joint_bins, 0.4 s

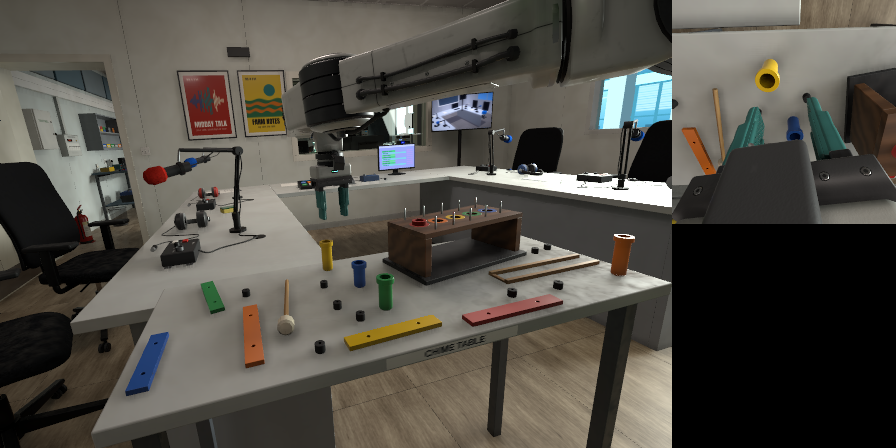R joints -25 85 90 54 -86 -87 -17, 954 -65 159, -1 -1 -100, -22 -98 1, 50. Torso joints 435. Base. Camera 297 429 340, 77 -59 -25, -62 -78 -6

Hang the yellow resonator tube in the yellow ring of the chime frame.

134 118 129 103 134 137 147 137 128 128 128 128
